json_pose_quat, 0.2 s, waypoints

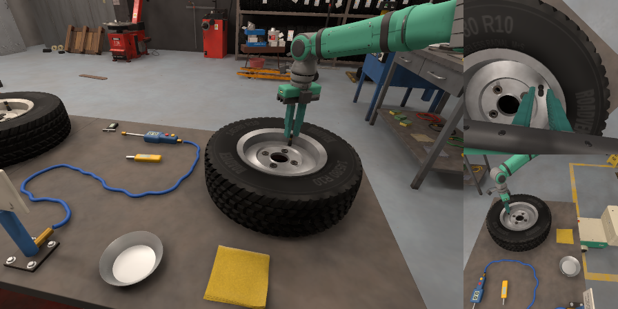R 772 297 151, 0 0 -100, 52 -86 0, 25. Camera 16 371 535, 82 15 -55, 19 -98 2
{"arm": {"position": [0.772, 0.297, 0.151], "rotation": [0.001, -0.963, -0.268, 0.001], "gripper": 0.025}}

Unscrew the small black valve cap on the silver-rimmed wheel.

{"arm": {"position": [0.772, 0.296, 0.150], "rotation": [0.000, -0.965, -0.264, 0.001], "gripper": 0.026}}
